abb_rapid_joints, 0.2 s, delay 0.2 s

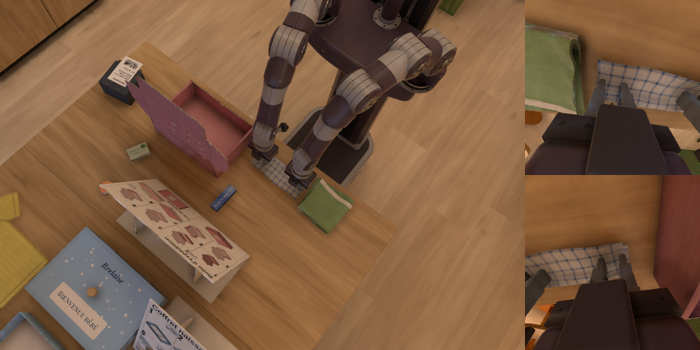R joints -16 64 15 80 0 21 16, 478 -71 15, 0 0 -100, 0 -100 0, 25. L joints -15 59 25 76 0 21 14, 474 81 15, 0 0 -100, 0 -100 0, 26. Torso joints 812. Base. Camera 968 264 1355, -31 -20 -93, -63 78 4
T_ROB_R: MoveAbsJ [-15.8,64.0,15.1,80.3,-0.2,20.7,15.9], vmax, fine, tool0;
T_ROB_R: g_MoveTo 24.9;
T_ROB_L: MoveAbsJ [-14.5,58.8,24.9,75.6,0.4,20.7,14.2], vmax, fine, tool0;
T_ROB_L: g_MoveTo 26.3;
Set_torso [811.6];
Set_base [0.0,0.0,0.0];

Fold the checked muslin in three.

T_ROB_R: MoveAbsJ [-15.9,63.9,15.2,80.4,1.8,20.1,14.0], vmax, fine, tool0;
T_ROB_R: g_MoveTo 17.0;
T_ROB_L: MoveAbsJ [-14.7,58.9,24.9,75.4,1.8,20.2,13.1], vmax, fine, tool0;
T_ROB_L: g_MoveTo 22.3;
Set_base [0.0,-0.1,0.0];
